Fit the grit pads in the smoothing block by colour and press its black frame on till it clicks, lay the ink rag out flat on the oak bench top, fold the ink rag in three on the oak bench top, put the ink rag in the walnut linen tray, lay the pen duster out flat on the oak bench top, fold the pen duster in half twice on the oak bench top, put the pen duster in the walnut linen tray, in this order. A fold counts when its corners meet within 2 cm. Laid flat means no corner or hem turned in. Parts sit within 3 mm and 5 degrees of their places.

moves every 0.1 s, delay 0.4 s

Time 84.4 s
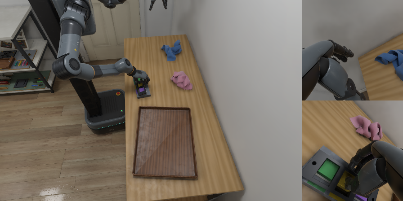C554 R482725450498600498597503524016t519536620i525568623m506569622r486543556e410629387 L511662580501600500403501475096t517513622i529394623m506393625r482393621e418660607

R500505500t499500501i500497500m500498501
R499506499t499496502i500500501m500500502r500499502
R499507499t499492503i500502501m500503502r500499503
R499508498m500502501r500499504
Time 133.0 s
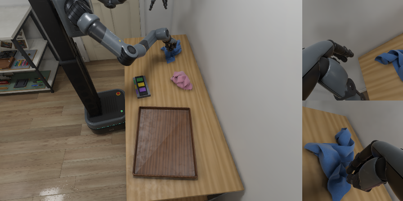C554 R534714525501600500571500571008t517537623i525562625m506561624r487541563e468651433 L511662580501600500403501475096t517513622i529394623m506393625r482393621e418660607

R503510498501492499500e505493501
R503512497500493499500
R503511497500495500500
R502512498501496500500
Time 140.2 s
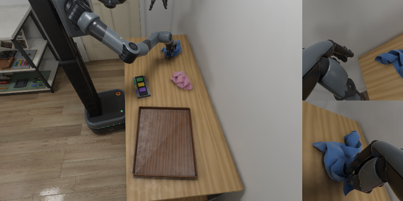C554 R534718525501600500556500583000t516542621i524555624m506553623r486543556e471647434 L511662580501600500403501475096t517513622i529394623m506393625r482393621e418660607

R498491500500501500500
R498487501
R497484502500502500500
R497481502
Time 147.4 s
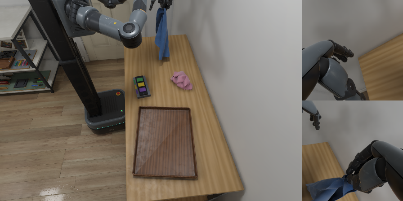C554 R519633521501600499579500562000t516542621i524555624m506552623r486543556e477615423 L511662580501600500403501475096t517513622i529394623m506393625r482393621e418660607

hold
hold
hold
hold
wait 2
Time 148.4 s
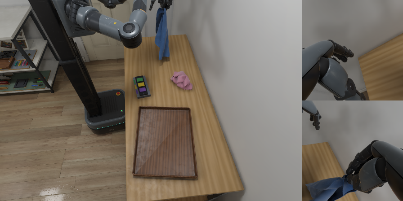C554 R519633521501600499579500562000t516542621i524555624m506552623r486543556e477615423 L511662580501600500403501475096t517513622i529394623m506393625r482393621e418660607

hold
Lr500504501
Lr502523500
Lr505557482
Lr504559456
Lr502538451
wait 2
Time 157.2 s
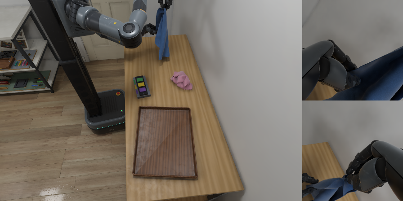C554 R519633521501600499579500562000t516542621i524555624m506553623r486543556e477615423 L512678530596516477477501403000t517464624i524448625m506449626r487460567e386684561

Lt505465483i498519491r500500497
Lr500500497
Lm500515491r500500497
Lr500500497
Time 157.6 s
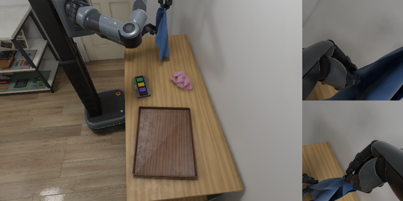C554 R519633521501600499579500562000t516542621i524555624m506553623r486543556e477615423 L512678530596516477477501403000t517463625i524449625m506451626r487460566e386684561

Lr500500497
hold
Lr500499498
Lr500499498
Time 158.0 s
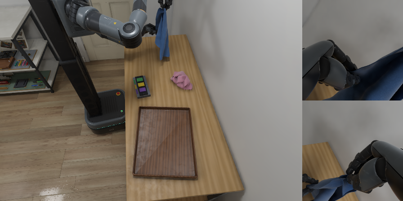C554 R519633521501600499579500562000t516542621i524555624m506553623r486543556e477615423 L512678530596516477477501403000t517462624i524449625m506453624r487460562e386684561

hold
Lr500499499
hold
Lr500499499
R501500500 L501499501500500501500
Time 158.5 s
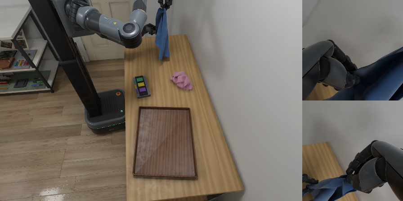C554 R519633521501600499579500562000t516542621i524555624m506553623r486543556e477615423 L512678530596516477477501403000t517462624i524449625m506453624r487459558e386684561

R502500500 L502499502501501501500
R502500500 L502499503502501501500
R503500500 L503499504503502502500
R505500501 L505497505504502502500
R506500501500499500500 L506497507505503502500
R507501501 L508497508506504503500
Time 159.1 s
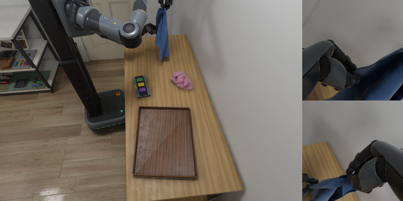C554 R520633521501600499579500562000t516542621i524555624m506553623r486543556e477615423 L513678530596517477476502403000t517462624i524449625m506453624r486458556e386684561

R508501501500499500500 L509496510507504504500e506500510
R509501501 L509495511507504504500e510499517
R510501500500499500500 L509494511508504504500e514498523
R510500501 L510493512509505504500e515497524
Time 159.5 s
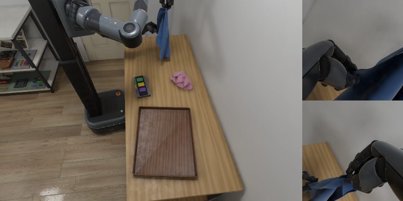C554 R522633521501600499578500562000t516542621i524555624m506553623r486543556e477615424 L515677532594522475473506404000t517462624i524449625m506453624r486458556e387684563

R510500501500499500500 L511493512509505505500
R511501501500499500500 L511493513508505505500
R511501500500498500500 L511493513509505505500
R510500500 L511492513509505505500e511495516
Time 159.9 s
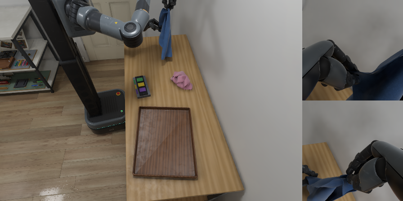C554 R526633522500600499578500563000t516542621i524555624m506553623r486543556e478615425 L518675536591530472466515407000t517462624i524449625m506453624r486458556e391683570

R510500501 L511491513509505505500
R511501502500499499500 L511491513508505505500
R511501501 L511490513508505504500
R511501500500499500500 L511489513509505504500
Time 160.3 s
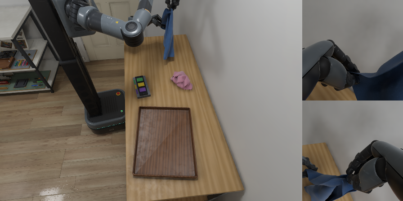C554 R530634522500600499576500565000t516542621i524555624m506553623r486543556e479615427 L523673542586541469458524413000t517462624i524449625m506453624r486458556e395682576

R510501500 L511489513509505505500
R511500501501499500500 L511488512509505505500
R511500501501498500500 L512488512509505505500
R510500501 L512488512509505505500e517486519
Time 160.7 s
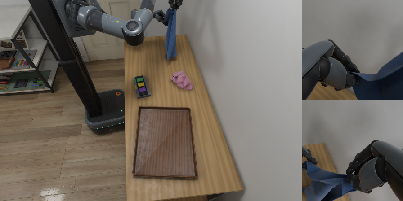C554 R535634523501600499575500566000t516542621i524555624m506553623r486543556e480615429 L527670547580550469449531420000t517462624i524449625m506453624r486458556e401680583

R510501501500499500500 L512487512508506505500
R510501501 L512486511508505505500
R510500501500499499500 L512486510509505504500
R511500501 L512486509509505504500
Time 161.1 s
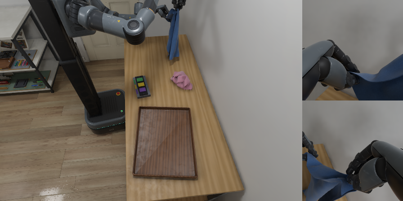C554 R540634523500600500574500567000t516542621i524555624m506553623r486543556e481615431 L532665553574560470441537428000t517462624i524449625m506453624r486458556e407676589

R511501501500499500500 L512486509509505505500
R511501500500498500500 L512486509509505505500
R510500500 L512486508509505505500
R510500501500499500500 L512485507508505505500
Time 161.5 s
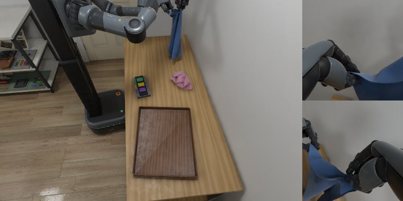C554 R544635524501600500573500568000t516542621i524555624m506553623r486543556e482615433 L537660558567569473433541438000t517462624i524449625m506453624r486458556e414669596

R510500501 L512485506508505504500
R510501500500499500500 L512486506509505504500e516478510
R511501500 L512487505509506505500
R511500501500499500500 L512487505509505505500
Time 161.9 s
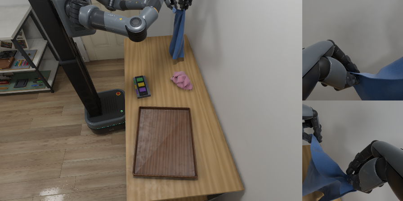C554 R549635524501600500571500570000t516542621i524555624m506553623r486543556e483615436 L542655562560577478425543449000t517462624i524449625m506453624r486458556e422661601

R511500501500499499500 L512487504508505505500
R510501501500499499500 L512487503508505504500
R510501501500499500500 L513486503509505504500
R510500500500498500500 L512488502509505504500
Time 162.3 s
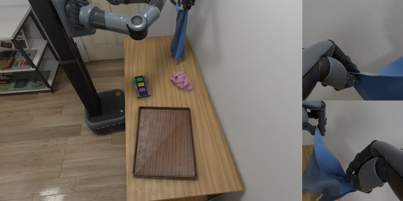C554 R554636524500600500570500571000t516542621i524555624m506553623r486543556e484615439 L547649565552584484419543461000t517462624i524449625m506453624r486458556e429652605

R510500500 L512489501508505504500
R509501500 L511491501507505504500
R508501500500499500500 L510491500506504504500
R506500501 L508493500506503503500t505466484
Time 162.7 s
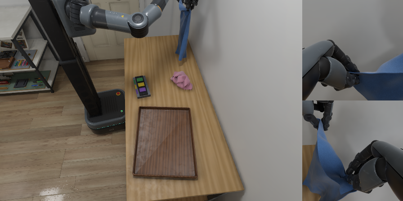C554 R558636525500600500569500572000t516542621i524555624m506553623r486543556e485614443 L552644567545589491413541473000t517462624i524449625m506453624r486458556e436644605

R505499501 L506494499505503502500
R504500500 L505495500504502502500
R503500500 L504496500503502502500
R503500500 L502497500
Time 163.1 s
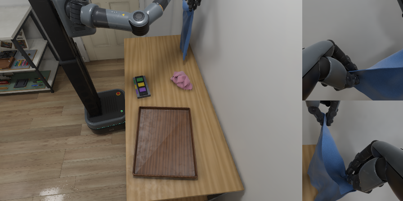C554 R563636525500600500568500573000t516542621i524555624m506553623r486543556e486613446 L557640568539592498409538483000t516462624i524449625m506453624r486458556e441636604

R502500500 L501498500501501500500
R501500500500499500500 L501499500
R500500500 L501499500
hold
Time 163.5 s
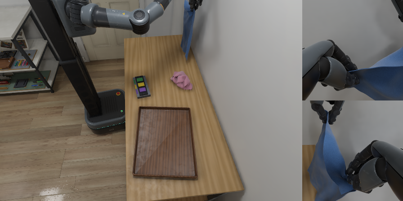C554 R565636525500600500568500574000t516542621i524555624m506553623r486543556e486613448 L559638568536593503407536489000t516462624i524449625m506453624r486458556e444632602

hold
hold
hold
hold
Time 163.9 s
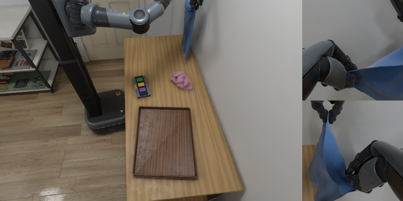C554 R565636525500600500567500574000t516542621i524555624m506553623r486543556e486613449 L560638568535593503407536490000t516462624i524449625m506453624r486458556e444631602

hold
hold
L499500500
R499500500 L499501500
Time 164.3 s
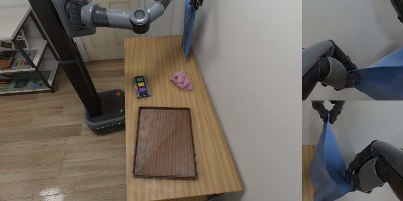C554 R565636525500600500567500574000t516542621i524555624m506553623r486543556e486613449 L560637568535593503407536490000t516462624i524449625m506453624r486458556e444631602

R498502500 L498502500
R497504500 L497504500
R496507499 L495506500
R494509499 L494509499
R492512499 L492513500
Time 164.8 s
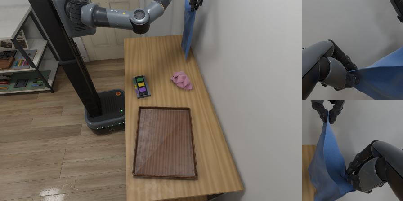C554 R565637525500600500567500574000t516542621i524555624m506553623r486543556e486613448 L560638568535593503407536490000t516462624i524449625m506453624r486458556e444632602

R490515499e497506489 L490516500501500499500
R488517499 L488518499
R486517499 L486518498500500499500
R485519498 L484519498
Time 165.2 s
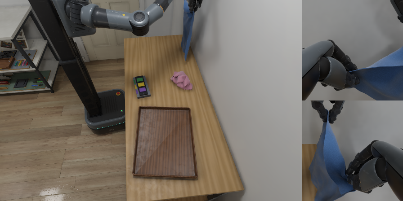C554 R564639525500600500567500574000t516542621i524555624m506553623r486543556e486615446 L558640568536593503407536490000t516462624i524449625m506453624r486458556e443634603

R484519499 L483519499e486512510
R483519498 L483519499500500499500
R482518498 L482519498
R481517498 L481518498
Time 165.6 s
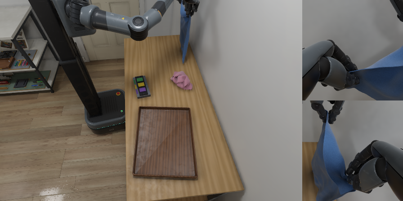C554 R559646525501600500567500574000t516542621i524555624m506553623r486543556e484618441 L553648568537593504408537490000t516462624i524449625m506453624r486458556e438639605

R480517498500499500500 L480518498500500499500
R480517498 L480517498
R480518498e493505488 L480517498
R480518499 L480517498500500499500
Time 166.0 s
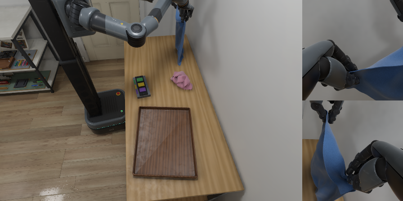C554 R552655524501600500567500574000t516542621i524555624m506553623r486543556e481624435 L546656567538592504408538490000t516462624i524449625m506453624r486458556e432645609

R480517499 L480518498
R480517498 L480517498
R480516498 L480517498501501499500
R480516498 L480517498e482507506
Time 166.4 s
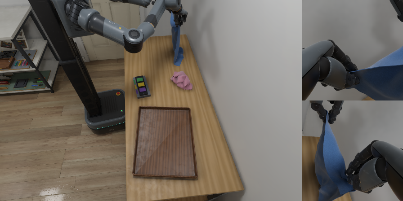C554 R543662523501600500566500575000t516542621i524555624m506553623r486543556e478627430 L537664566539592504409539490000t516462624i524449625m506453624r486458556e424651611

R480516499 L480517498
R480517498500499501500 L480517498500500499500
R480518497 L480517498
R481517498 L480517498
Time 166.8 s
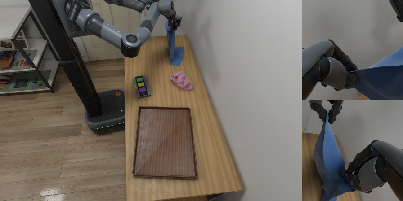C554 R534670522501600500566500575000t516542621i524555624m506553623r486543556e474630425 L529671565541591504409541490000t516462624i524449625m506453624r486458556e416656613

R481517498 L480517498500500499500
R481517498 L481518498e481505502
R480517498 L480518498
R480516498 L480517498500500499500
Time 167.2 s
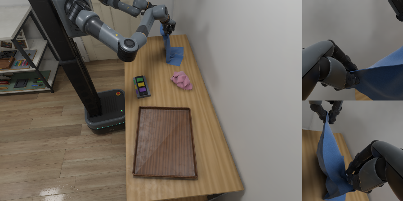C554 R526677521500600500566500575000t516542621i524555624m506553623r486543556e471634421 L520679564542591504410542491000t516462624i524449625m506453624r486458556e408659614

R479517498 L480518498
R479517499 L480517498500500499500
R480517498 L480516498
R480516498 L480517499500500499500
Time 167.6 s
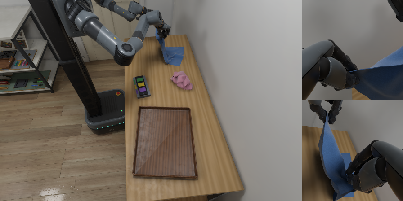C554 R517684520500600500566500575000t516542621i524555624m506553623r486543556e467637418 L512686563543590504410543491000t516462624i524449625m506453624r486458556e399662615

R480516498 L480518499e482502501
R480516498 L480518498
R481517498500499500500 L480517498500500499500
R480518498 L480517497
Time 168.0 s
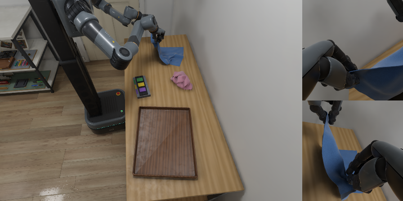C554 R509692519500600500566500575000t516542621i524555624m506553623r486543556e462642415 L503693562544590504411545491000t516462624i524449625m506453624r486458556e390665614

R480517498 L481517497501500499500
R480518498e489507496 L480518498
R481517498 L480518498500500499500
R481518498 L480518499
